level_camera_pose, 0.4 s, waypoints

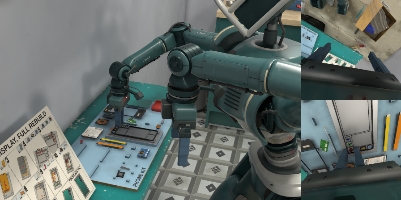R -85 803 1488, 0 100 0, -27 0 -96, 19. L 87 527 873, 0 100 0, 7 0 -100, 110. Base. Camera 1625, 2 43 90, 100 -4 0
R479701622500600500473500404019 L522632468500600500507500400110 B500500500

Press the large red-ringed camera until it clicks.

R479700622
